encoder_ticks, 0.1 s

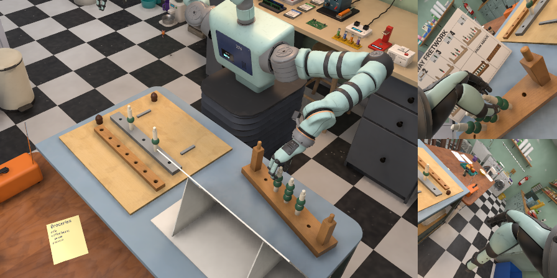R joints 54 139 -19 113 148 -74 40, 411 -375 293, 0 0 -100, 100 0 0, 81, tips 13 -10 103, 18 89 104, 3 90 105. L joints 90 129 -84 114 125 -52 8, 422 497 111, 0 1 -100, -99 13 0, 30, tips 13 -18 105, 18 -61 105, 3 -60 105. Torso joints 158. Base. Camera 1132 942 993, -50 -53 -69, -75 66 4
2661,3629,1833,3337,3731,1207,2507,81,13,-10,103,18,89,104,3,90,105,3070,3520,1097,3345,3475,1461,2137,30,13,-18,105,18,-61,105,3,-60,105,158,0,0,2048

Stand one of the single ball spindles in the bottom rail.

2661,3629,1833,3337,3731,1207,2506,81,13,-10,103,18,89,104,3,90,105,3099,3521,1112,3332,3493,1407,2160,30,13,-18,105,18,-61,105,3,-60,105,158,0,0,2048
